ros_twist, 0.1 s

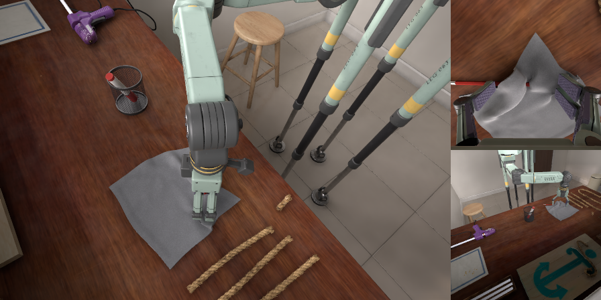R 439 553 762, 1 -2 -100, -16 99 -2, 107. Camera 409 791 1312, 0 -54 -84, -98 -16 10

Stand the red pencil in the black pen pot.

twist: {linear: {x: -0.004, y: 0.006, z: -0.008}, angular: {x: 0.00, y: 0.00, z: 0.00}}
gripper: {position: 0.108}
